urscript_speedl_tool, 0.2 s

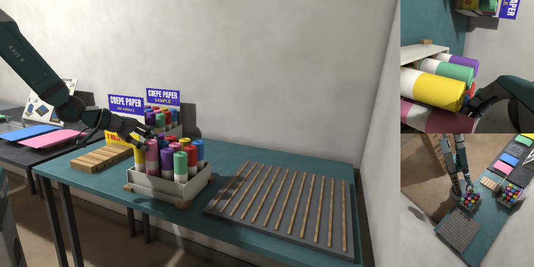R -158 283 728, 79 57 -24, 32 -5 95, 34, tips 14 23 124, 21 71 125, 4 72 125. Base. Camera 432, 0 32 95, 100 0 0

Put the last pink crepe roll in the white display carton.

speedl(in_tool([0.013, -0.002, 0.010, 0.00, 0.00, 0.00]), a=5)
rq_move(204)
set_thumb([0.000, 0.000, 0.000])
set_index([0.000, 0.000, 0.000])
set_middle([0.000, 0.000, 0.000])
set_base([0.000, 0.000, 0.00])
